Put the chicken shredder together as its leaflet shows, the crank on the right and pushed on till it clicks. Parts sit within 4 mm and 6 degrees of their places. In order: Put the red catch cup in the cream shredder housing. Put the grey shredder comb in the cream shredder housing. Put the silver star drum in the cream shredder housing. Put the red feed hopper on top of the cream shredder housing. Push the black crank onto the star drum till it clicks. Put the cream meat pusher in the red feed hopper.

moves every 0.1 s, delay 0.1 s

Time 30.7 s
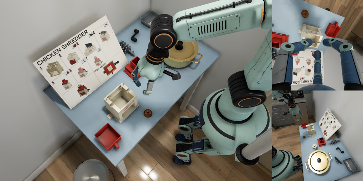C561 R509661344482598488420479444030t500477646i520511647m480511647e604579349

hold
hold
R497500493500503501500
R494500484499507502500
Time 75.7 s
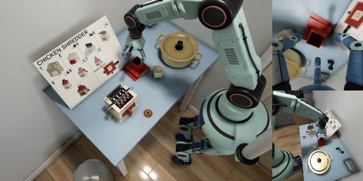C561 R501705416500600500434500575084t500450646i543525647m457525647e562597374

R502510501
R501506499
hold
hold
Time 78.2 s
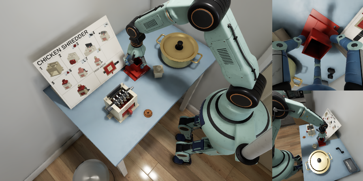C561 R502720417500600500431499572064t500461647i535520647m465520647e557602378

Rt500506500i495497500m500500499
Rt500504499i495497499m505497499
Rt500511496i486492495m515491495
Rt500517493i477487490m525486490
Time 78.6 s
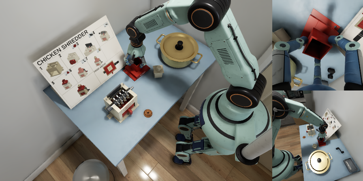C561 R502720417500600500431499572057t500466647i532518647m466519647e557602378

Rt500520493i474486489m528485489
Rt500518493m527486489
R501498500
R501496501i475488489
R500492501t500517494
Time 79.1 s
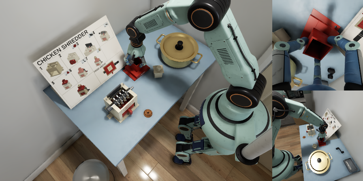C561 R502720417500600500431499572053t500468646i531517646m469517646e557602378

R500488500
R500485499
R499484499
R499487500
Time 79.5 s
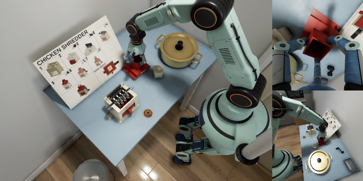C561 R502715417499600500431499572053t500468646i531517646m469517646e559600377

R500492500
R501496500i474489490m527487489
R501498500
hold
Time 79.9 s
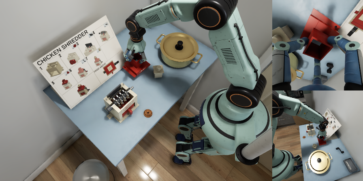C561 R501712417499600500431499572052t500468646i531517646m469517646e560599376

hold
R497493497
R495484494
R492470491
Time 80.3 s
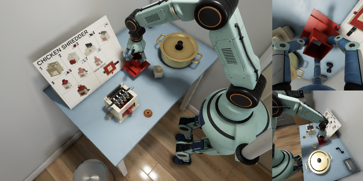C561 R501709416500600500431499572053t500468646i531518646m469517646e560599375

R489460488m527488489
R487455486
R485456485
R485463478500499500500
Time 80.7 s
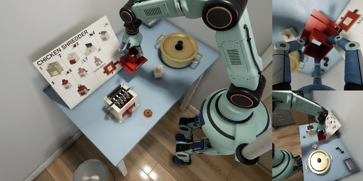C561 R496692411499600501431499572052t500468646i531518646m469517646e564595370

R487470470i473490489m528489489
R491479460500499500500
R494486454
R494492452499499500500
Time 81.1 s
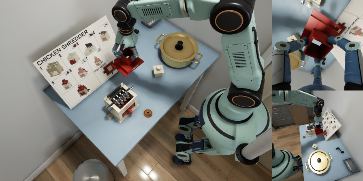C561 R491680396499600501430499571052t500469646i530518646m469518646e567591364

R492495452499498500500
R488498452500498500500
R484499452500498500500
R486501453
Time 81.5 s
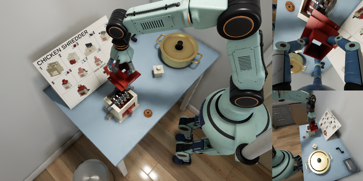C561 R486679374499600502428498569052t500469646i530518646m469518646e568590357

R490503458
R495509470
R498514483
R500514492
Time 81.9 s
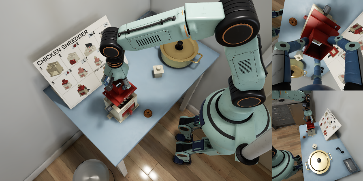C561 R482681359500600502427499569052t500469646i530518646m469518646e565591352

R500510497
R500505499t500515495i472490489m528490489
R501501500500499500500
hold
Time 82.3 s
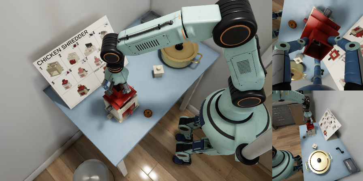C561 R482685357499600501427499569052t500469646i530518646m469518646e564592352

R500500500
hold
R500501500
R500503501500499501500
R500504501
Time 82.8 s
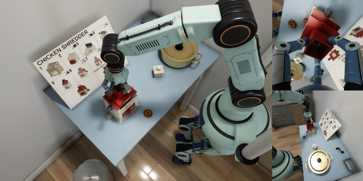C561 R482686357499600501427499568052t500469646i530518646m469518646e564592352

R500505500
R500505500
R501505500
R501505500
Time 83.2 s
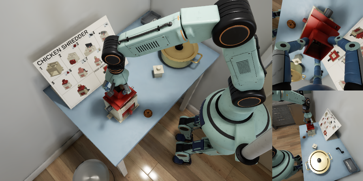C561 R482688357499600501426498568052t500469646i530518646m469518646e563592352

R500505500t500513495i473490489m529491489
R500505500
R500505500
R500504500
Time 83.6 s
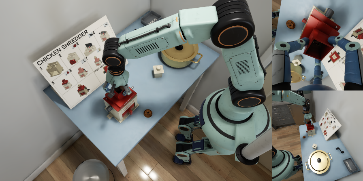C561 R482690357499600501426498568052t500470645i531518646m469519646e563592352

R500503500
R500502500
hold
hold
R500500500t500512496i472491489
hold
hold
hold
R500500500
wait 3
Rt500508497i480492493m520492493
Rt500502500i494498499m506498499
Rt500499500i501501500m499501500
Rt500497500i503502500m497502500
Rt500494500i504503500m496503500
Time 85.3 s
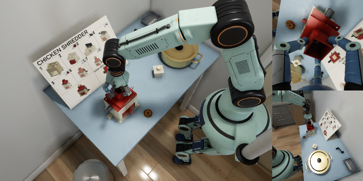C561 R482691357499600501426498568055t500469646i532519647m468519646e562592352

Rt500484500i510506500m490506500
Rt500487501i508504500m492504500
Ri505502500m495502500
hold
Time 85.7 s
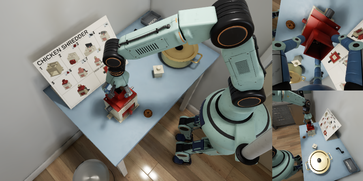C561 R482691357499600501426498568076t500456646i540524647m460524647e562592352

hold
R500499500
R499496500
R498492500
R500484501
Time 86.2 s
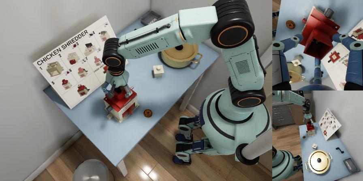C561 R482690357499600501426498568079t500453647i541524647m459524647e562592352

R501479504t500507500i494496500m506496500
R503485513501500500500t500512500i490494500m510494500
R504494525501500501500t500512500i490494500m510494500
R506505539501500501500t500512500i490494500m510494500
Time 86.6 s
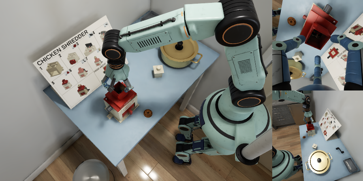C561 R483683361498600502426497568064t500461647i535520647m465520647e565591352

R507512548501499501500t500505500i496498500m504497500
R507514550502499502500t500505500i496498500m504497500
R506513550502499502500t500501500m501499500
R508514550502499502500t500507498i492495498m508496498
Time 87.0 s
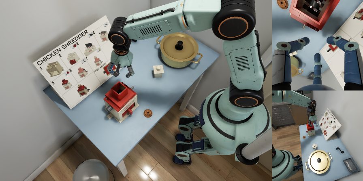C561 R486688382496600503426494567048t500470647i528517647m472516647e566591358

R508515549502499502500t500501500i499499500m501500500
R509515549502499502500t500507498i492495497m509495497
R510514550502499502500t500498501i501501501m499500501
R510514550503499501500
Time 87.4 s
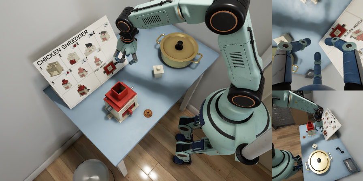C561 R490694404493600505425491565036t500475646i523513645m477513645e564593365

R510514550503499501500t500496501
R508515548502499502500
R508515548502500502500m500501500
R509515548502499502500
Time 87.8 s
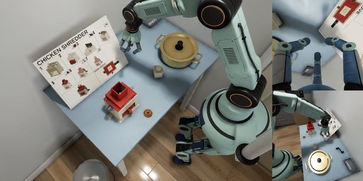C561 R494701426490599507424488564042t500471647i525515647m475514647e562597374

R509514548502499502500
R508514549502499502500
R507514550502499502500
R508514551502499502500
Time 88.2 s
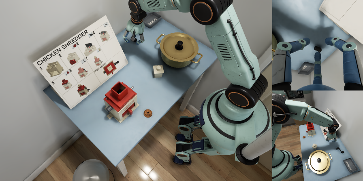C561 R498707447488599509423485562042t500471647i525515647m475515647e560604386

R509514551502499502500
R510513550502500502500
R510513549502500502500
R510514547502499502500
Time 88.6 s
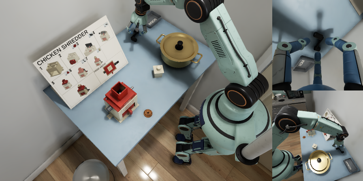C561 R501712467485598511423482561042t500471647i525515647m475515647e560614399

R508516542502499502500
R504519531502499502500
R501519521
R499515511
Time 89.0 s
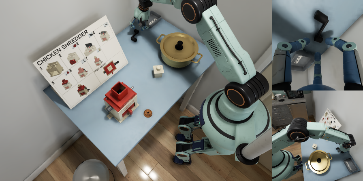C561 R505721486482598512423479560042t500471647i525515647m475515647e560625410

R498511504
R499505501
hold
hold
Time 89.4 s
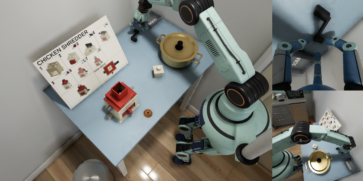C561 R504725488482598513423478560042t500471647i525515647m475515647e559630413

hold
R500503500
R500506501
R499511501
R497514502
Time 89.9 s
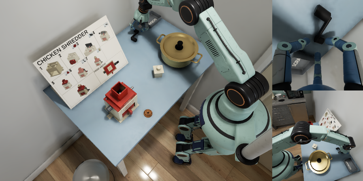C561 R505726488482598513423478560042t500471647i525515647m475515647e559631413

R496514502
R497513502501500499500
R498512501
R499510501500500500500
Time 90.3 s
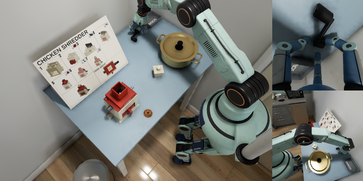C561 R503731489483598513423478560042t500471647i525515647m475515647e558635415

R499506501
R500503501
hold
Rt500504501i496497500m504497500
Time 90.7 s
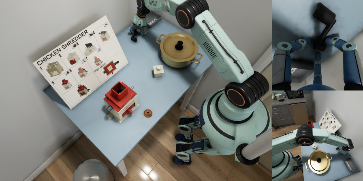C561 R503734490483598513423478560041t500472646i525515647m475515647e557637415

hold
Ri496497500
Rt500505500i495497500m504498500
Rt500505500i495498500m504498500
